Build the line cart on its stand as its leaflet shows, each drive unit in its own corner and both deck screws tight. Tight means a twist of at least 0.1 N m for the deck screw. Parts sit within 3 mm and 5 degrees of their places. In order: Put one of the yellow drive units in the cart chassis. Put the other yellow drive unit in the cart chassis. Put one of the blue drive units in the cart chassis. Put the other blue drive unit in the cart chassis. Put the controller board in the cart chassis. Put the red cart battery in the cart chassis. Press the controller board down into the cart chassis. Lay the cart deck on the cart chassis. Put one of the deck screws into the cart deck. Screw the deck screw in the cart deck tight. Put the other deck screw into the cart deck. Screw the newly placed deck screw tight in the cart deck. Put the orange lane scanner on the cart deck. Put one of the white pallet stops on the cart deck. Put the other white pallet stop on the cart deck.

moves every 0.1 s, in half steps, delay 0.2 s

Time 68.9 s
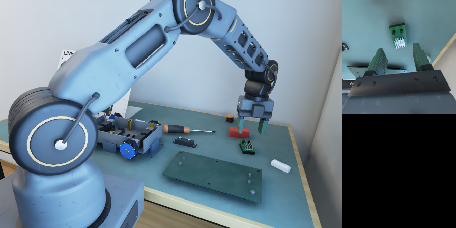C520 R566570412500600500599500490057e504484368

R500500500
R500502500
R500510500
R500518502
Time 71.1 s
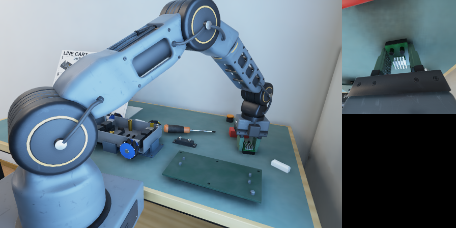C520 R566584413500600500599500490037e508490371

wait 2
R500478500
R500454500
R498428500
R492416501
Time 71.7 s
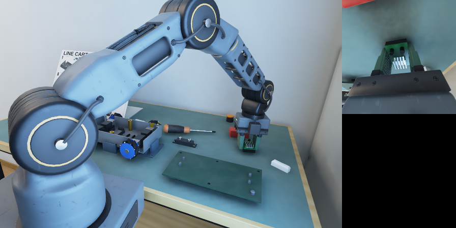C520 R566579413500600500599500490037e506488370

R467420502500502502500
R441438502500504502500
R421464504500506500500
R409486502498508500500
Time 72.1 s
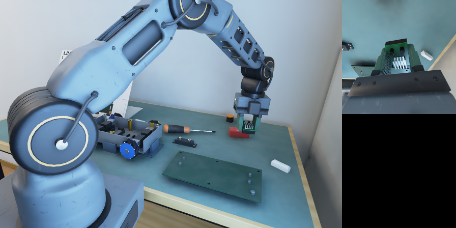C520 R560563413500600500599500488037e499477366

R403496502500508502500
R403498502500508502500
R403498502500508500500
R403498504500508500500
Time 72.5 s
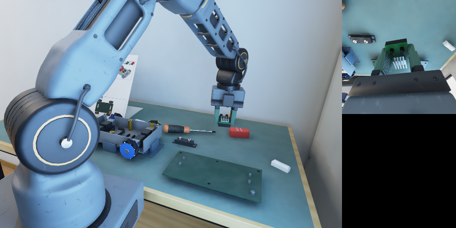C520 R539561414500600500598500482037e486467363

R403498504500508502500
R403496504500508502500
R405496504500508502500
R403498504500508502500
